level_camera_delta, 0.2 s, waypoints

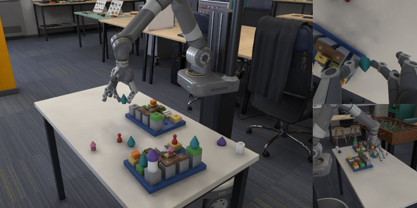R -165 564 1293, -1 100 0, -94 0 35, 30, tips 0 -28 176, 30 96 176, 0 26 178, -30 95 176. Base. Camera 684, 0 42 91, 100 0 0

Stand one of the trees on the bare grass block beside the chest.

R538501521501499499485t500511497i500500500m500483494r500500500 B500500500
